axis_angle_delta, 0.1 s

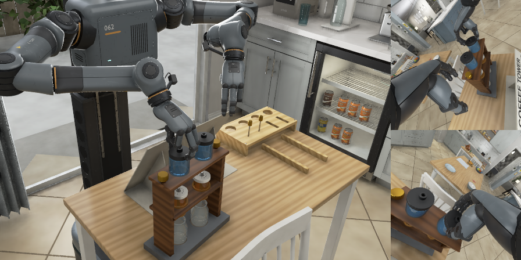R 579 -131 353, 1 0 -100, 99 12 1, 49, tips 16 13 123, 26 77 124, 6 80 124, -14 42 56. L 519 102 390, 0 0 -100, -75 66 0, 73, tips 17 -2 123, 28 -91 124, 6 -91 124, -13 -40 66. Base. Camera 1259 -703 937, -64 58 -51, 66 75 3

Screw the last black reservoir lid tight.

right position: 0.1 -0.3 -1.0; rotation: -0.02 0.04 -1.00 10.5; gripper: 3.4; thumb: 0.3 3.2 -0.7; index: -0.1 -1.5 -0.3; middle: 0.0 -1.7 -0.4; ring: 0.0 0.0 0.0
left position: 0.2 -0.1 -0.1; rotation: 0.32 0.95 0.00 0.1; gripper: 7.3; thumb: 0.0 0.0 0.0; index: 0.0 0.0 0.0; middle: 0.0 -0.1 0.0; ring: 0.0 0.0 0.0
base: 0.0 0.0 0.0
